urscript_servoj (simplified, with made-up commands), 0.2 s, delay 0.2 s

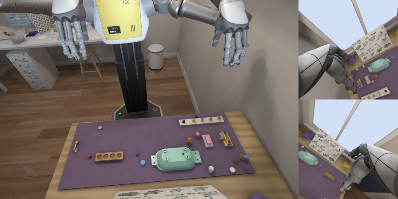R joints 96 55 -52 107 -103 100 -111, 552 -87 570, 0 0 -100, 100 0 0, 104, tips 9 -10 133, 25 112 135, 7 113 135, -11 113 131. L joints 48 63 -10 127 66 -107 51, 582 340 513, 0 0 -100, -100 0 0, 104, tips 9 10 133, 25 -112 135, 6 -113 135, -11 -113 131. Torso joints 841. Base. Camera 1016 67 780, -69 4 -72, 12 99 -5
right: servoj([1.6700, 0.9650, -0.9126, 1.8716, -1.8037, 1.7446, -1.9339])
right: rq_move(0)
right: set_thumb([0.009, -0.010, 0.133])
right: set_index([0.025, 0.112, 0.135])
right: set_middle([0.007, 0.113, 0.135])
right: set_ring([-0.011, 0.113, 0.131])
left: servoj([0.8339, 1.1034, -0.1830, 2.2194, 1.1443, -1.8755, 0.8982])
left: rq_move(0)
left: set_thumb([0.009, 0.010, 0.133])
left: set_index([0.025, -0.112, 0.135])
left: set_middle([0.006, -0.113, 0.135])
left: set_ring([-0.011, -0.113, 0.131])
set_torso([0.841])
set_base([0.000, 0.000, 0.0000])

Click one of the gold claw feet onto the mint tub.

right: servoj([1.6709, 0.9660, -0.9116, 1.8732, -1.8024, 1.7457, -1.9327])
left: servoj([0.8346, 1.1039, -0.1817, 2.2214, 1.1460, -1.8772, 0.8997])
set_base([0.050, -0.034, -0.0438])
